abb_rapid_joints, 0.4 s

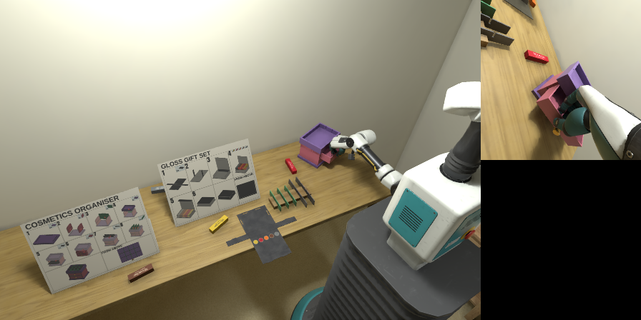R joints 22 7 77 16 -56 -39, 591 -278 875, 20 -23 -95, 87 49 7, 0, tips 15 38 125, 19 51 124, 2 49 121, -10 40 67, -22 39 59. Torso joints 451. Base. Camera -231 693 1981, 64 -33 -69, -47 -88 -2
MoveAbsJ [22.3,7.2,76.9,16.1,-56.1,-38.8], vmax, fine, tool0;
g_MoveTo 0.0;
Set_thumb [15.2,37.9,124.6];
Set_index [19.1,51.4,123.7];
Set_middle [2.4,48.8,120.8];
Set_ring [-9.9,40.0,66.6];
Set_little [-21.7,39.2,59.3];
Set_torso [450.6];
Set_base [0.0,0.0,0.0];

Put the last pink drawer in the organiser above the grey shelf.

MoveAbsJ [22.1,7.1,77.1,16.0,-55.9,-38.8], vmax, fine, tool0;
Set_thumb [15.1,51.2,119.2];
Set_index [19.9,44.7,120.3];
Set_middle [4.0,44.4,117.6];
Set_ring [-9.9,40.0,66.7];
Set_little [-21.5,39.2,59.1];
Set_base [-0.1,-0.1,0.0];
